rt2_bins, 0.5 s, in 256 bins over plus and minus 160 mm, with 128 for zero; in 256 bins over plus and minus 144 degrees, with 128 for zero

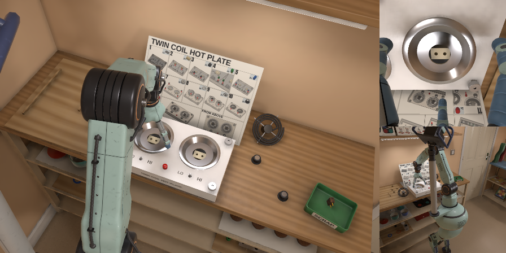R 431 102 96, 1 0 -100, 50 87 1, 142, tips 0 -89 143, 76 44 144, -76 43 144. Base. Camera -177 -218 1030, 57 17 -80, 35 -94 5

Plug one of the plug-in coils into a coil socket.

0 128 128 142 128 128 128 0 128 128 128 128 128 128 128 128 128 128 128 128
